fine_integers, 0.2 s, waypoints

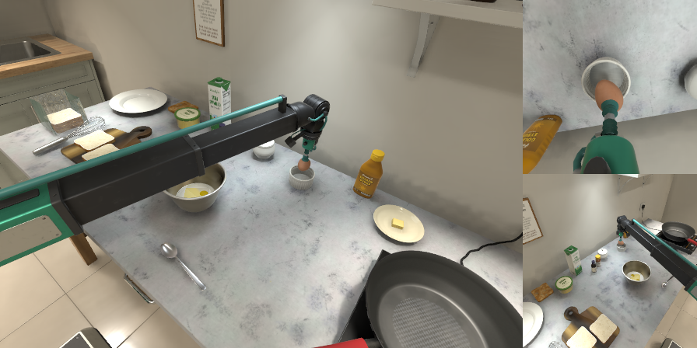R 997 -307 94, 0 0 -100, 0 100 0, 0. Camera 282 -612 650, 64 43 -64, 60 -80 6
99713,-30702,9371,-13,-31413,1,0

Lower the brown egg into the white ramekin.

99167,-31072,7481,-7,-31416,-1,0
